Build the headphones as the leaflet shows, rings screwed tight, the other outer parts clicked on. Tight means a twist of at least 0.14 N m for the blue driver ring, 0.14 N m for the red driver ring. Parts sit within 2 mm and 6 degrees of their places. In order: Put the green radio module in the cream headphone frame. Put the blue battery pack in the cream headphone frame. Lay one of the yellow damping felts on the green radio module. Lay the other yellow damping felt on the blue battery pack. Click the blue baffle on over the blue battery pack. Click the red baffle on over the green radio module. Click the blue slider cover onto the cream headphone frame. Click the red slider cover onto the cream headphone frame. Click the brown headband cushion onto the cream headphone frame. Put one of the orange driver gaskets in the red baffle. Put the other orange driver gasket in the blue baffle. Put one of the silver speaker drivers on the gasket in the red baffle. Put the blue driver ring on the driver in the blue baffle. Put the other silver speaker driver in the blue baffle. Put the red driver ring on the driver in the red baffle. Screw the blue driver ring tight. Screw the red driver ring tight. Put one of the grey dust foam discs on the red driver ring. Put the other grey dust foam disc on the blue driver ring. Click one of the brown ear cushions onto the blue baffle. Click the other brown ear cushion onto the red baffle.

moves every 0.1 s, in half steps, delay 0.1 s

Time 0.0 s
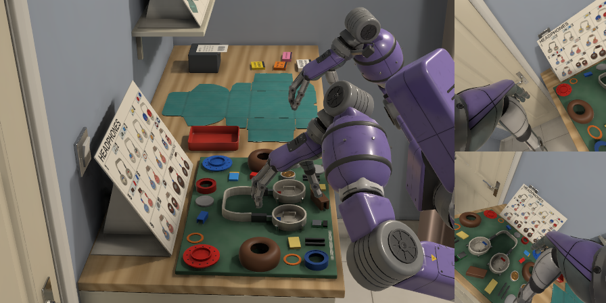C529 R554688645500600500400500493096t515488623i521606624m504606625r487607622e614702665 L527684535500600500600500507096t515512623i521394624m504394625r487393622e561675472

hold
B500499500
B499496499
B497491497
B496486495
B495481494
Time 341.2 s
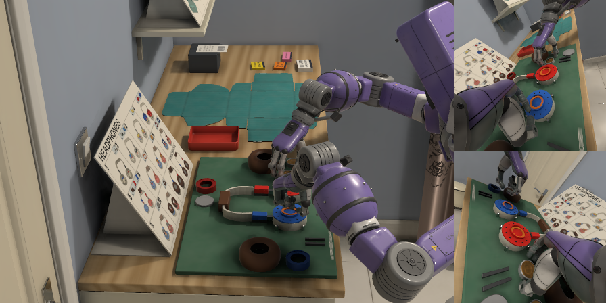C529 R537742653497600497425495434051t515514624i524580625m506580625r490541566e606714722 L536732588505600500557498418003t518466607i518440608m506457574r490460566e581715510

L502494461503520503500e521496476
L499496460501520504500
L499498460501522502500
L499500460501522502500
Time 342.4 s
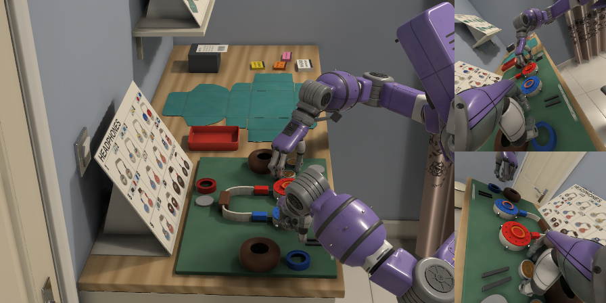C529 R537742653497600497425495434051t515514624i524580625m506580625r490540566e606714722 L536732565500600504518504402003t518466607i518440608m506457574r490460566e591717501

L500502481500510500500
L501502483500508500500
L499500490
hold
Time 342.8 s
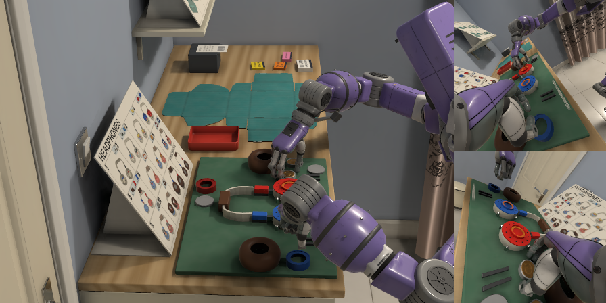C529 R537742653497600497425495434051t515514624i524580625m506580625r490540566e606714722 L536733561500600505509505401003t518466607i518440608m506457574r490460566e591717500

hold
hold
Lt500500501i500499502m500500501
Lt500507508i499490511m499499512
Lt500524517i500474517m498487533
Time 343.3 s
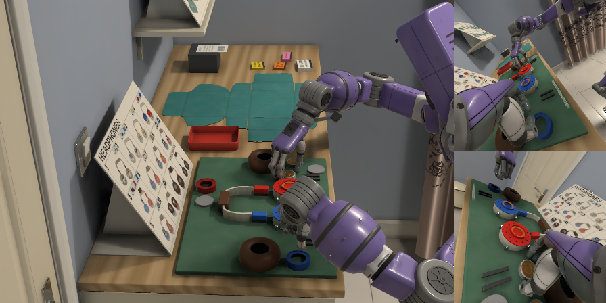C529 R537742653497600497425495434051t515514624i524580625m506580625r490541566e606714722 L536732560500600505509505401003t518466607i518439609m506457574r490460566e591717500

Lt500538516i504462514m499457547
Lt500534509i504468505m500445538
Lt498524500i506484499m502451517
Lt497511498i503493498m502473502
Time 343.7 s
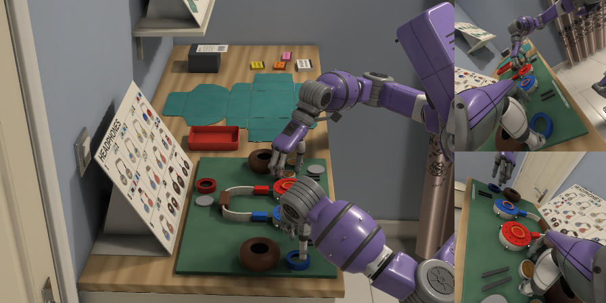C529 R537742653497600497425495434051t515514624i524580625m506580625r490541566e606714722 L536732560500600505509505401075t518501625i520401626m505422623r490460566e591717500

Lm501488499
hold
Rt500504500i500496500m500497500
Rt500506500i500495500m500495500
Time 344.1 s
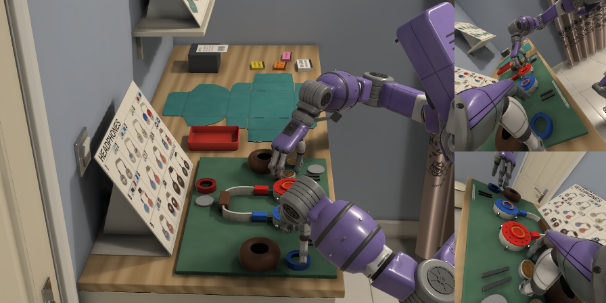C529 R537742653497600497425495434051t515514624i524580625m506580625r490541566e606714722 L536732560500600505509505401096t515512623i523395624m506394625r490460566e591717500

Ri500495500
Rt500504500i500495500m500495500
Rt500504500i500495500m500495500
Rt500504500i500495500
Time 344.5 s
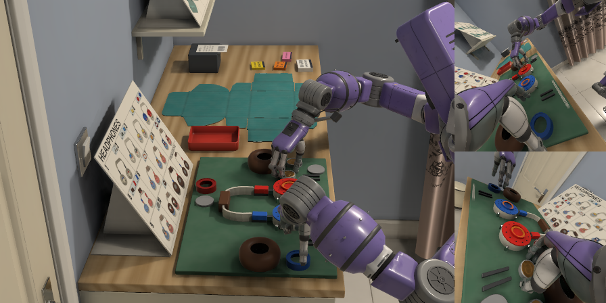C529 R537742653497600497425495434040t515519624i524574625m506575625r490541566e606714722 L536732560500600505509505401096t515512623i523394624m506394625r490460566e591717500

Rt500504500i500494500m500496500
Rt500501500i499499500m500499500
Rt500506499i499497499m500498499r500500499
Rt501511498i499496499m500496499r500500497
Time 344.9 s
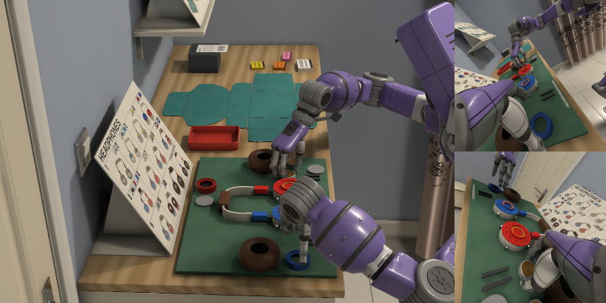C529 R537742653497600497425495434035t515520625i524571626m506572625r490541566e606714722 L536732560500600505509505401096t515512623i523394624m506394625r490460566e591717500

Rt501514497i499494498m500495498
Rt501513497r500500497
Rt501513497i499492498m500493498r500500497
hold
Rr500500497
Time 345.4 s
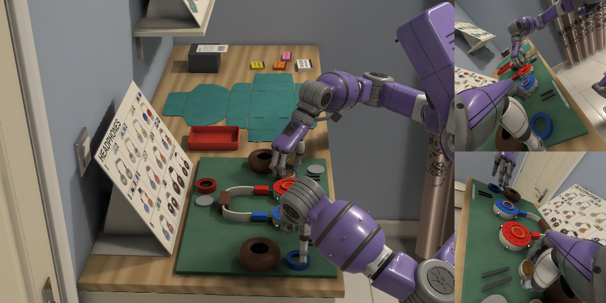C529 R537742653497600497425495434033t515523624i524570625m506572625r490541562e606714722 L536732560500600505509505401096t515512623i523394624m506394625r490460566e591717500

hold
Ri499493499r500501497
L501500502t500497501i500503501m500504500
L499500511t500492501i500509501m500510500
Rr500501498 L499498522498502501500t500489501i500511501m500513500
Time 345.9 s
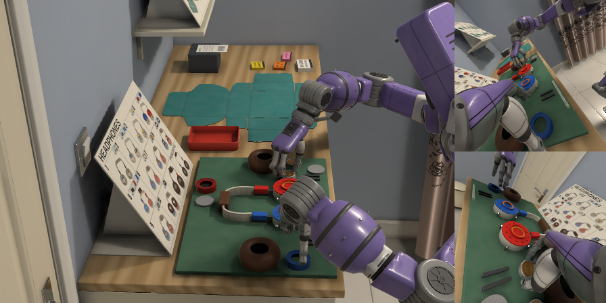C529 R537742653497600497425495434033t515522624i524570625m506571625r490541558e606714722 L536732560500600505509505401096t515512623i523395624m506394625r490460566e591717500

L498496532t500488500i500512500m500513500
L496494539t500489500i500511500m500512501
L494494546t500498500i500501500m500502500e477492520
L496494550498502501500t500491500i500504500m500505500r500500499
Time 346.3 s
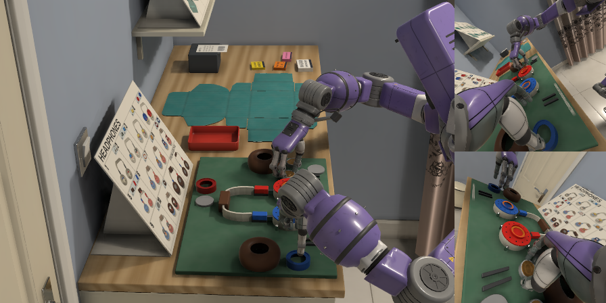C529 R537742653497600497425495434033t515522624i524570625m506571625r490542556e606714722 L535732566500600504508504400073t515498624i523410625m506410625r490460566e588717503

L496492556t500496500i500503500r500500501
L494492559498502501500t500494500i500503500r500500499
L494494559t500499500m500501500r500500501
L494498557500502500500t500501500i501501500
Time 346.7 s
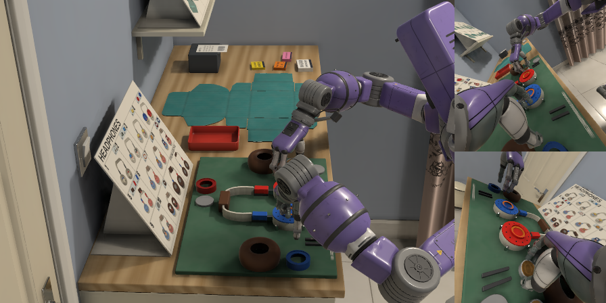C529 R537742653497600497425496434033t515522624i524570625m506571625r490542556e606714722 L534730578500600503507503400063t515492624i523413626m506414625r490460566e582716509

L494502557500502500500t500501500
L494506557498502501500i500501500
L497510554500502500500
L498512549500502500500
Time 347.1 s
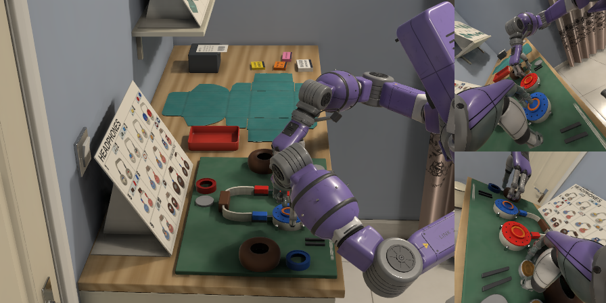C529 R537742653497600497425496434033t515522624i524570625m506571625r490542556e606714722 L533731590500600502505502400063t515492624i524414626m506415625r490460566e576716517

L496512546500502500500
L496512539
L498514532e491500518
L499514523
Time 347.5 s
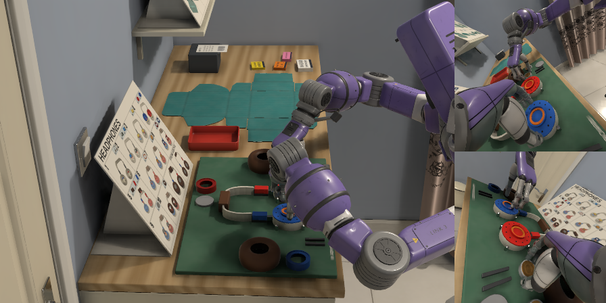C529 R537742653497600497425495434033t515522624i524570625m506571625r490542556e606714722 L532733599500600502504502400063t515492624i523414626m506415625r490460566e572717523

hold
hold
L500500500
hold
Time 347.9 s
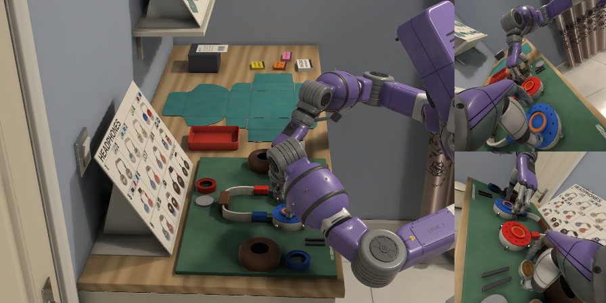C529 R537742653497600497425495434033t515522624i524570625m506571625r490542556e606714722 L532735602500600502504502400063t515492624i523414626m506415625r490460566e572717525

hold
hold
L501500502
L500498506
hold
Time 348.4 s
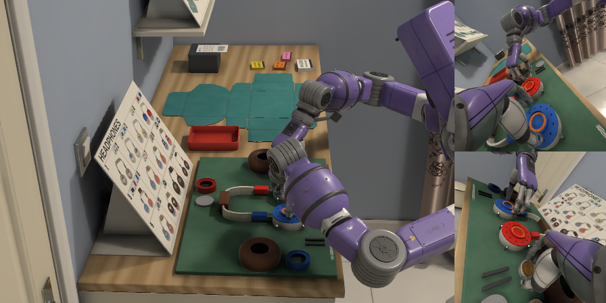C529 R537742653497600497425495434033t515522624i524570625m506571625r490542556e606714722 L532735603500600502504502400063t515492624i523414626m506415625r490460566e572717525

L501500504
L503500503
L502500506
L501500504
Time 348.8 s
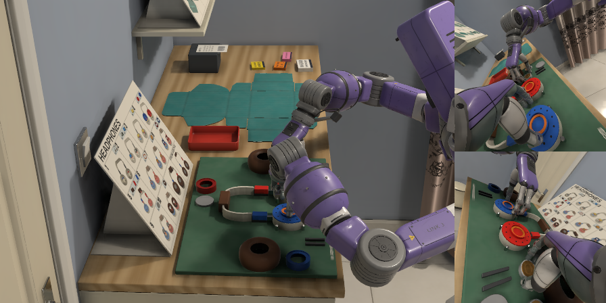C529 R537742653497600497425495434033t515522624i524570625m506571625r490542556e606714722 L533735604500600502504502400063t515492624i523414626m506415625r490460566e572717526

hold
hold
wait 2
R500494500 L501492496t500502500i500498500m500498500
R501488497 L501486491
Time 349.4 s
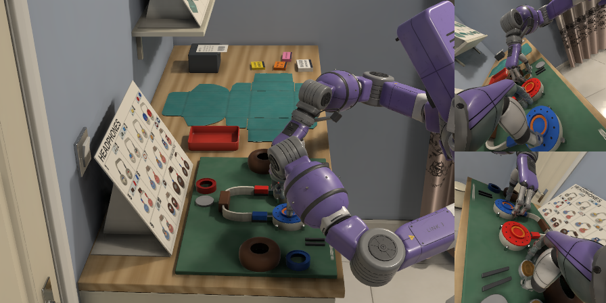C529 R537742653497600497425495434033t515522624i524570625m506571625r490542556e606714722 L533735604500600502504502400063t515492624i523414626m506415625r490460566e571717526

R501484497 L501482483
R499482498 L500486475
R499478496 L501488466
R501476489 L503492459502500499500
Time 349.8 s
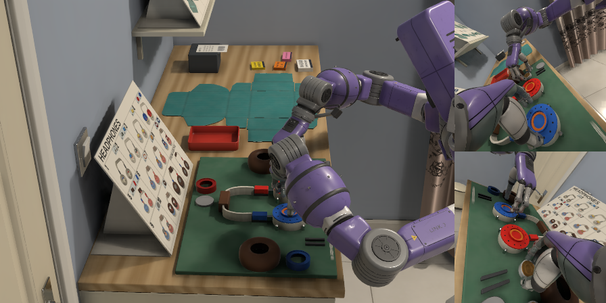C529 R537739652497600497425495434033t515522624i524570625m506571625r490542556e605713722 L533732600500600502504502400066t515494624i523412626m506413625r490460566e572716524

R501478483 L504494454
R501478478 L502496451502498499500
R501482477 L504496448
R501484472 L503496446500498500500
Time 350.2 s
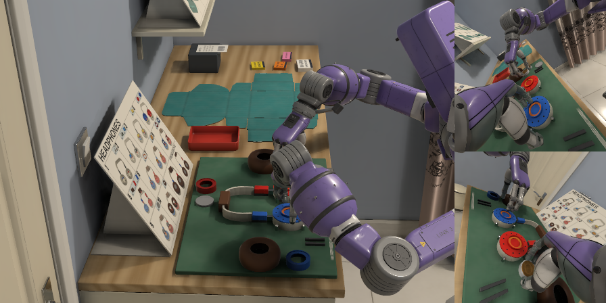C529 R537734649497600497425495434033t515522624i524570625m506571625r490542556e603711720 L534730590500600503505503400066t515494624i523412626m506413625r490460566e576716518

R500486468 L502496444e526494464
R500488468 L503498446502498499500
R499492466 L503500446
R499496466 L503502446
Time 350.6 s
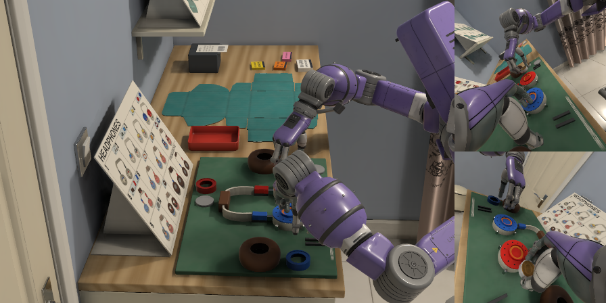C529 R537732642497600497425496434033t515522624i524570625m506571625r490542556e598710717 L534730579500600504506504400066t515494624i523412626m506413625r490460566e581716511

R498498469e482490483 L504506448500498500500
R499500471 L505508452
R499500471 L506510454
R499504473 L505512458
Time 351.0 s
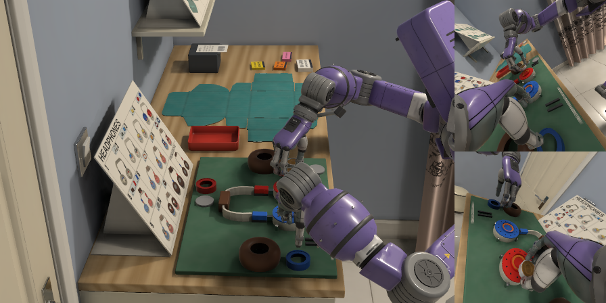C529 R537731636497600497425496434033t515522624i524570625m506571625r490542556e594708714 L535731568500600505507505400066t515494624i523412626m506413625r490460566e587716505

R498504475 L502512463500498500500
R499504479 L500516468
R499506485 L501518478
R499508490t500513498i500493499r500501500 L502516487
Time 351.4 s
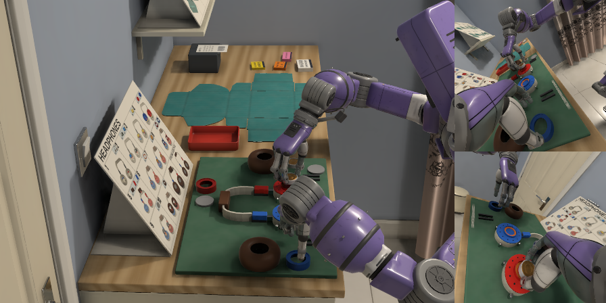C529 R536732631497600497425496434033t515522624i524570625m506571625r490542556e591709711 L535734561500600505508505400066t515494624i523412626m506413625r490460566e591717501

R500506494 L503512495
hold
hold
hold
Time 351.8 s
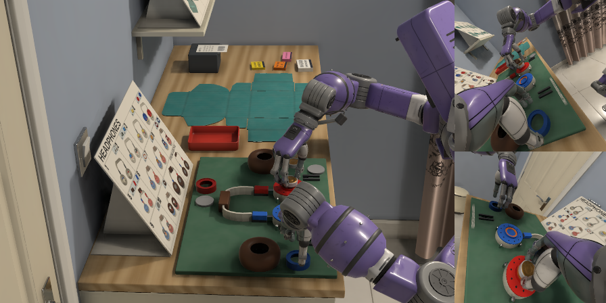C529 R536733630497600497425495434033t514522625i525569626m506571625r490543556e591709710 L536736560500600505508505400066t515494624i523412626m506413625r490460566e592718500

hold
R501502502 L498504501
R501504502 L498508501
L498514501
R500502500 L500518500
R500504500t502514497 L500520500
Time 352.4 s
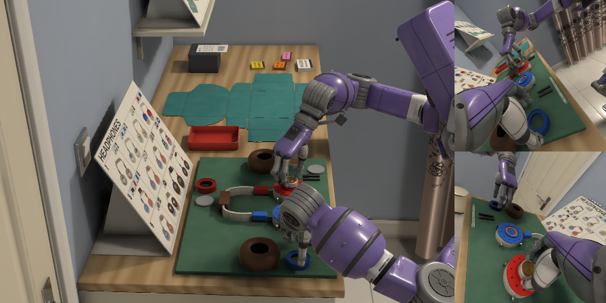C529 R536734630497600497425495434033t514522625i525569626m506571625r490543556e591709710 L535737560500600505508505400066t515494624i523412626m506413625r490460566e592719500

L499520498
R500504500 L497516499
L497512499
hold
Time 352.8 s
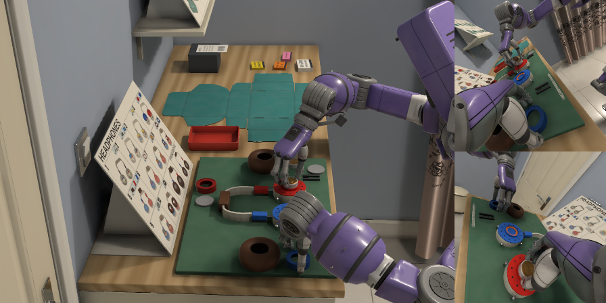C529 R536734630497600497425495434033t515522625i525569626m506571625r490543556e591710710 L535741560500600504508505400066t515494624i523412626m506413625r490460566e593720500

hold
hold
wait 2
L503500501
R497500499
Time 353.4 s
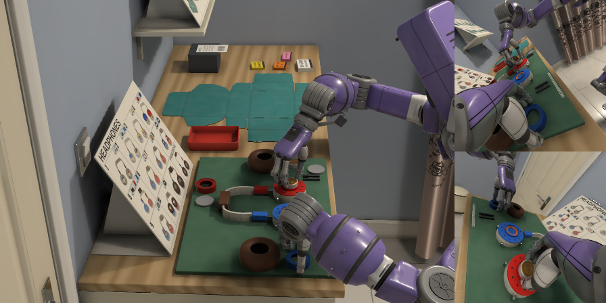C529 R536734630497600497425495434033t515522625i525570626m506571625r490543556e591710710 L535742560500600505508505400066t515494624i523412626m506413625r490460566e593721500

Rt503513497m499494499 L503502501
L503502501
R500502500 L503502501
hold
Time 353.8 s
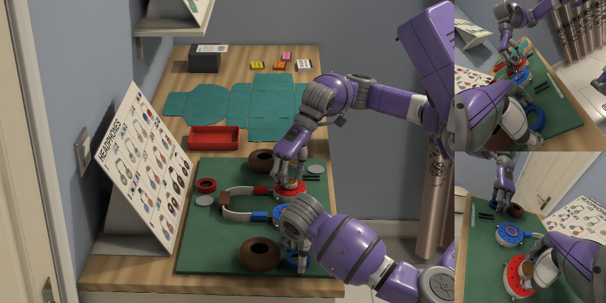C529 R536734630497600497425495434033t516522624i525570626m505571625r490543556e591710710 L536742560500600504508504400066t515494624i523412626m506413625r490460566e594721499

R500504500
hold
R500504500
hold
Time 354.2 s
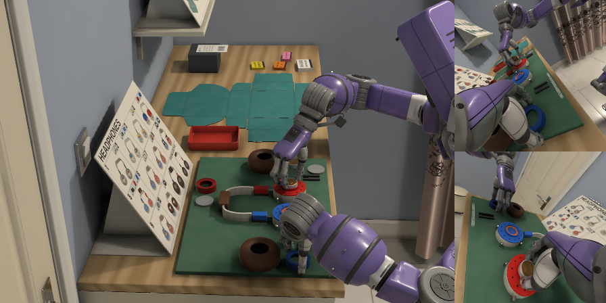C529 R536735630497600497425495434033t516522624i525570626m505571625r490543556e591710710 L536742560500600504508504400066t515494624i523412626m506413625r490460566e594721499

R500500500
hold
Rt500514497i498493498m501495499
hold
hold
